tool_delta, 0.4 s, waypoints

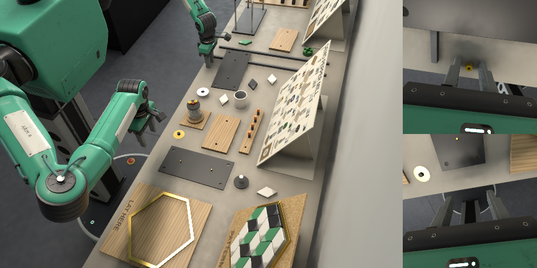R -264 842 707, 0 100 0, -37 0 -93, 59. L -53 959 1229, 0 100 0, -37 0 -93, 32. Base. Camera 975, -7 77 64, 100 10 0

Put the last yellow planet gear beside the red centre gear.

R500500500500500500500 L500500500500500500468 B500500500
